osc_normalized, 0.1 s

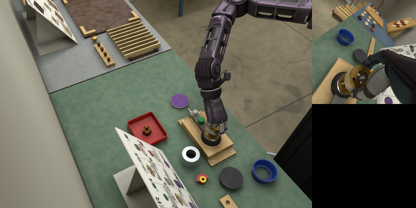R 449 -186 119, 2 -1 -100, 16 99 -1, 47, tips 13 5 104, 20 65 105, 6 64 105, -9 35 47, -18 35 43. Base. Camera 871 156 861, -31 -55 -78, -87 49 0

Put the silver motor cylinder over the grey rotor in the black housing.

[0.003, -0.004, -0.011, 0.000, 0.000, 0.000, 0.20, 0.000, 0.000, 0.000, 0.000, 0.000, 0.000, 0.000, 0.000, 0.000, 0.000, 0.000, 0.000, 0.000, 0.000, 0.000, 0.000, 0.000, 0.000]
